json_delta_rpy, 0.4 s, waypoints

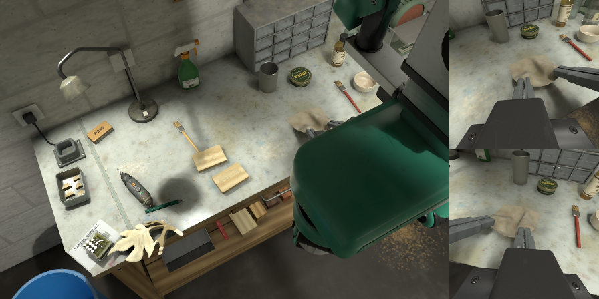R 384 -199 62, 79 11 -60, 14 -99 -1, 2. L 393 -112 62, 76 -29 -58, -35 -94 0, 2. Base. Camera -155 458 1179, 48 -21 -85, -47 -88 -5

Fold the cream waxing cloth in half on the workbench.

{"right": {"position": {"x": -1.7, "y": 0.1, "z": 7.3}, "rotation": {"roll": -0.1, "pitch": -1.2, "yaw": 0.0}, "grip": 0.04}, "left": {"position": {"x": -1.9, "y": -0.2, "z": 8.0}, "rotation": {"roll": -0.5, "pitch": -1.7, "yaw": 0.0}, "grip": 0.04}, "base": {"forward": 0.0, "left": 0.2, "turn_left": 0.0}}
